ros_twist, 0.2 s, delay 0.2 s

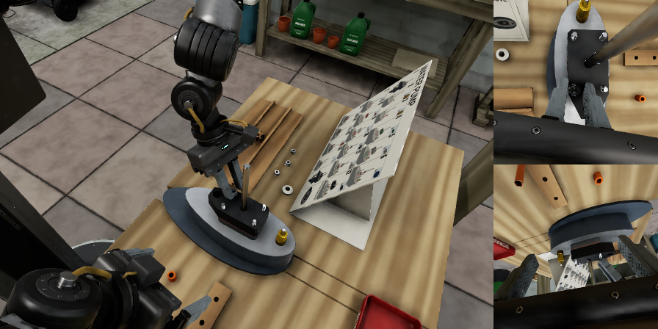R 466 -7 992, 17 56 -81, -96 29 0, 110. L 479 213 945, 40 -17 -90, -39 -92 0, 22. Base. Camera 602 -128 1468, -18 61 -77, 94 34 5

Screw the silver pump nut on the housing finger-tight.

right_twist: {linear: {x: 0.000, y: 0.000, z: 0.000}, angular: {x: 0.00, y: 0.00, z: 0.00}}
right_gripper: {position: 0.110}
left_twist: {linear: {x: 0.003, y: -0.002, z: 0.005}, angular: {x: 0.01, y: 0.01, z: 0.76}}
left_gripper: {position: 0.022}
cmd_vel: {linear: {x: 0.000, y: 0.000}, angular: {z: 0.00}}
